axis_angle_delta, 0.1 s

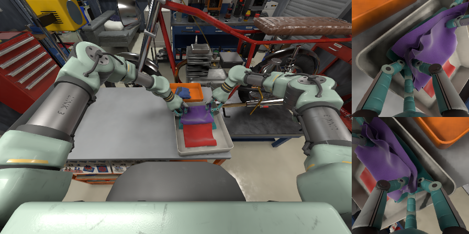R 590 -205 941, -12 41 -90, 28 -86 -43, 1, tips 0 -11 146, 4 6 143, -5 6 143. L 563 -47 934, 3 -51 -86, -1 -86 51, 1, tips 0 12 148, 6 -4 146, -2 -7 146. Base. Head 0 52. Camera 103 -2 1487, 61 0 -79, 0 -100 0

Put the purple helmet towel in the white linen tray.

right position: 0.4 0.0 -0.8; rotation: -0.23 0.97 -0.05 4.9; gripper: 0.0; thumb: 0.0 1.5 -0.8; index: -1.1 -0.9 -0.9; middle: 1.1 -1.0 -0.8
left position: 0.4 0.3 -0.6; rotation: 0.32 0.95 0.04 5.5; gripper: 1.2; thumb: 0.0 -2.1 -1.2; index: -1.9 1.2 -1.5; middle: 1.7 1.6 -1.4
base: 0.0 0.0 0.0
head: -0.1 0.0
